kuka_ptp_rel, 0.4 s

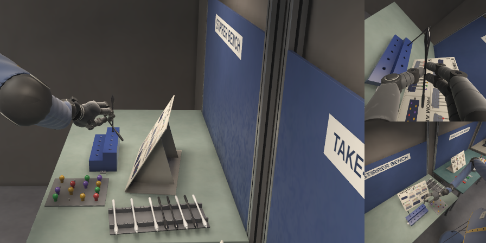R joints 65 63 -109 131 16 -27 99, 652 -99 237, 67 63 -39, 65 -23 73, 0, tips 0 -12 176, 15 11 178, -15 10 178. Torso joints 912. Base. Camera 268 -1819 866, 36 87 -34, 93 -37 3

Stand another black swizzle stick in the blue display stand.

PTP_REL {A1 -9.66, A2 -10.74, A3 3.88, A4 -6.53, A5 15.97, A6 5.31, A7 18.26}
GRIP(0.0)
